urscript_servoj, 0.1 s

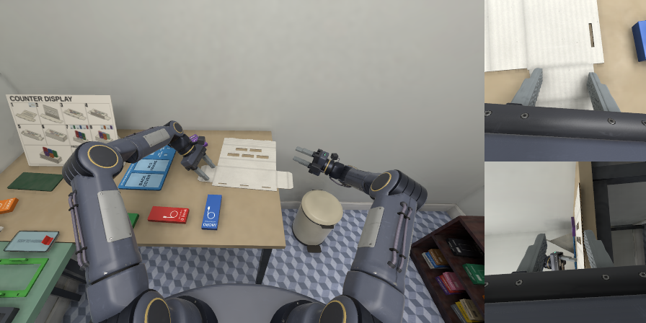R joints 28 73 2 54 78 74 135, 691 -226 833, 52 85 1, 1 0 -100, 50. L joints 19 61 24 60 -8 71 -105, 590 159 818, -14 -55 -82, -97 24 0, 59. Torso joints 453. Base. Head 2 47. Camera 53 2 1466, 68 2 -73, 3 -100 0
servoj([0.4861, 1.2720, 0.0381, 0.9358, 1.3635, 1.2964, 2.3505]) # right
rq_move(139) # right
servoj([0.3287, 1.0575, 0.4139, 1.0450, -0.1414, 1.2426, -1.8245]) # left
rq_move(117) # left
set_torso([0.453])
set_base([0.000, 0.000, 0.0000])
set_head([0.0302, 0.8217])

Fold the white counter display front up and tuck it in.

servoj([0.3286, 1.0591, 0.4135, 1.0561, -0.1423, 1.2325, -1.8242]) # left
set_base([0.000, 0.000, -0.0001])
